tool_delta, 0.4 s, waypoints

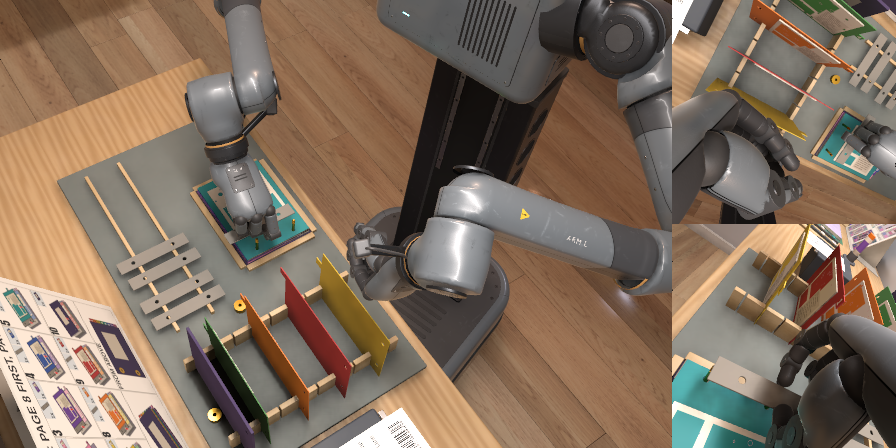R -61 1021 675, 3 100 -1, 43 -2 -90, 7, tips 17 29 108, 25 60 109, 6 45 64, -14 42 57. L 86 834 537, -30 36 88, 5 -92 39, 5, tips 17 -36 124, 24 -58 124, 6 -58 124, -14 -58 121. Camera 1091, 5 83 56, 100 -6 0

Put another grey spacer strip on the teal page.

R523508512500500501493t503511495i499489494m500500500r500500500 L500500500t501499500i500501500m500500500r500500500
